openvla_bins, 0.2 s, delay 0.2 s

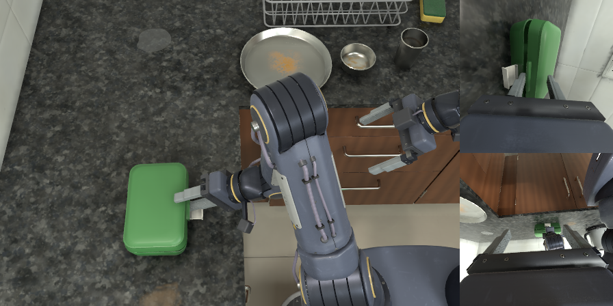R 295 -19 983, -67 37 64, 2 87 -49, 110. L -96 109 1060, -86 26 44, -51 -41 -76, 45. Camera 1055, 0 -49 -87

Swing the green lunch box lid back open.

128 128 128 128 128 128 255 124 125 122 128 138 122 104
